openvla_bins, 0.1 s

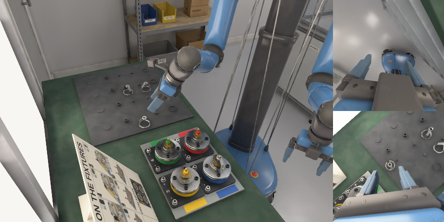R -46 -31 902, -52 59 61, 13 -65 75, 57. L 447 174 812, -2 75 66, -87 -34 36, 94. Base. Camera 704, 2 -75 -66

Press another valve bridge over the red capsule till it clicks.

123 116 147 126 139 136 154 128 128 128 128 128 128 255 128 128 128
